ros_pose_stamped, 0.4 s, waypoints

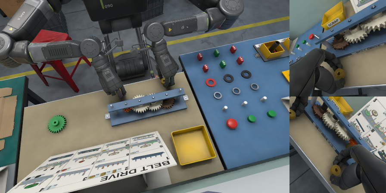R 451 -82 15, 0 0 -100, 94 34 0, 25, tips 15 26 125, 24 66 125, 6 66 126, -10 43 56, -22 42 51. L 449 124 14, 0 0 -100, -94 -34 0, 25, tips 15 -26 124, 24 -65 125, 6 -66 125, -10 -42 56, -22 -42 51. Base. Camera 838 -24 673, -45 6 -89, 23 97 -5
right_pose: {position: {x: 0.4506, y: -0.0820, z: 0.0152}, orientation: {x: -0.574, y: -0.819, z: -0.001, w: 0.001}}
right_gripper: {position: 0.0252}
right_thumb: {thumb_x: 0.0154, thumb_y: 0.0257, thumb_z: 0.1246}
right_index: {index_x: 0.0241, index_y: 0.0661, index_z: 0.1254}
right_middle: {middle_x: 0.0061, middle_y: 0.0658, middle_z: 0.1256}
right_ring: {ring_x: -0.0099, ring_y: 0.0435, ring_z: 0.0556}
right_little: {little_x: -0.0219, little_y: 0.0417, little_z: 0.0509}
left_pose: {position: {x: 0.4494, y: 0.1245, z: 0.0145}, orientation: {x: 0.819, y: -0.574, z: 0.001, w: 0.001}}
left_gripper: {position: 0.0252}
left_thumb: {thumb_x: 0.0145, thumb_y: -0.0256, thumb_z: 0.1241}
left_index: {index_x: 0.0243, index_y: -0.0652, index_z: 0.1253}
left_middle: {middle_x: 0.0064, middle_y: -0.0663, middle_z: 0.1251}
left_ring: {ring_x: -0.0104, ring_y: -0.0424, ring_z: 0.0561}
left_little: {little_x: -0.0218, little_y: -0.0418, little_z: 0.0510}
base: {forward: 0.0000, left: 0.0000, turn_left: 0.000}

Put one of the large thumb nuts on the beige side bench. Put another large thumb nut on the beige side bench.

right_pose: {position: {x: 0.4501, y: -0.0819, z: 0.0256}, orientation: {x: -0.574, y: -0.819, z: 0.000, w: 0.002}}
right_gripper: {position: 0.0426}
right_thumb: {thumb_x: 0.0153, thumb_y: 0.0169, thumb_z: 0.1245}
right_index: {index_x: 0.0241, index_y: 0.0764, index_z: 0.1254}
right_middle: {middle_x: 0.0061, middle_y: 0.0765, middle_z: 0.1255}
right_ring: {ring_x: -0.0099, ring_y: 0.0415, ring_z: 0.0596}
right_little: {little_x: -0.0219, little_y: 0.0407, little_z: 0.0539}
left_pose: {position: {x: 0.4503, y: 0.1244, z: 0.0242}, orientation: {x: 0.819, y: -0.574, z: 0.000, w: 0.000}}
left_gripper: {position: 0.0460}
left_thumb: {thumb_x: 0.0145, thumb_y: -0.0140, thumb_z: 0.1239}
left_index: {index_x: 0.0243, index_y: -0.0793, index_z: 0.1251}
left_middle: {middle_x: 0.0064, middle_y: -0.0770, middle_z: 0.1250}
left_ring: {ring_x: -0.0104, ring_y: -0.0419, ring_z: 0.0596}
left_little: {little_x: -0.0208, little_y: -0.0393, little_z: 0.0535}
base: {forward: -0.0002, left: 0.0000, turn_left: 0.000}
